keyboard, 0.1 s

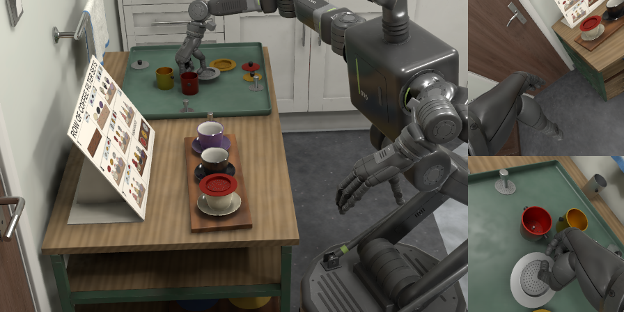R -153 1080 2097, 31 95 -2, -84 26 -47, 4, tips 18 33 106, 19 59 108, 7 44 66, -9 40 59, -21 40 54. L 253 856 1110, 0 100 0, 100 0 1, 96, tips 15 12 123, 21 -106 124, 4 -106 125, -13 -107 122, -28 -104 102. Base. Camera 1099, -1 56 83, 100 2 0

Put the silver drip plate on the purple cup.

R> r21 s4 x4 middle 0 0 1
